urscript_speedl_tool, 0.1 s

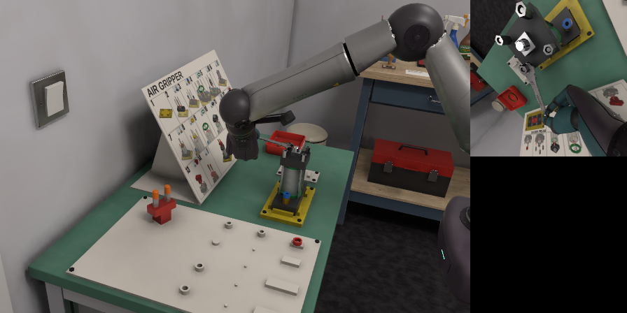R 72 468 1031, 11 16 98, 8 98 -17, 0, tips 15 41 124, 16 54 125, 6 45 63, -10 43 56, -22 42 51. Base. Camera 588, 3 46 89, 100 -6 0

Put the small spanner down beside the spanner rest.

speedl(in_tool([-0.016, -0.002, -0.012, 0.02, -0.15, -0.03]), a=5)
rq_move(255)
set_thumb([0.000, 0.000, 0.000])
set_index([0.000, 0.000, 0.000])
set_middle([0.000, 0.000, 0.000])
set_ring([0.000, 0.000, 0.000])
set_little([0.000, 0.000, 0.000])
set_base([0.000, 0.000, 0.00])
